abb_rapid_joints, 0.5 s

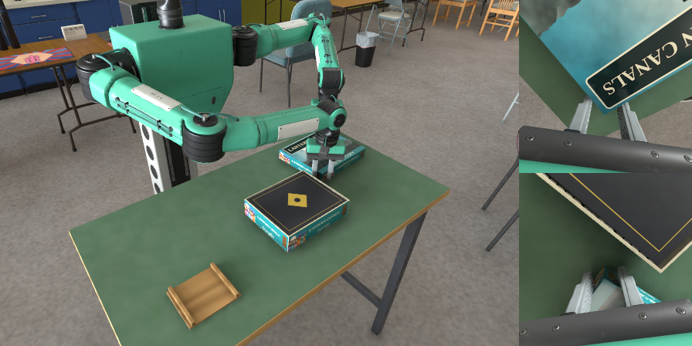R joints 82 -12 -92 69 -98 87 -56, 532 215 29, 0 -1 -100, -68 -74 1, 35. L joints 81 95 -96 135 79 -79 -2, 340 431 30, -1 0 -100, -68 -74 1, 35. Torso joints 598. Base. Camera 1099 -500 681, -63 51 -59, 63 78 0
T_ROB_R: MoveAbsJ [82.0,-11.9,-92.3,69.3,-97.6,87.1,-55.8], vmax, fine, tool0;
T_ROB_R: g_MoveTo 35.2;
T_ROB_L: MoveAbsJ [80.7,95.2,-96.4,135.2,79.5,-78.9,-1.6], vmax, fine, tool0;
T_ROB_L: g_MoveTo 35.2;
Set_torso [597.9];
Set_base [0.0,0.0,0.0];

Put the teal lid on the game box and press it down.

T_ROB_R: MoveAbsJ [86.9,-12.1,-88.4,70.5,-93.7,91.3,-55.0], vmax, fine, tool0;
T_ROB_R: g_MoveTo 31.5;
T_ROB_L: MoveAbsJ [85.1,96.8,-88.2,137.0,87.8,-87.5,-2.2], vmax, fine, tool0;
T_ROB_L: g_MoveTo 32.3;
Set_base [0.2,0.1,0.0];
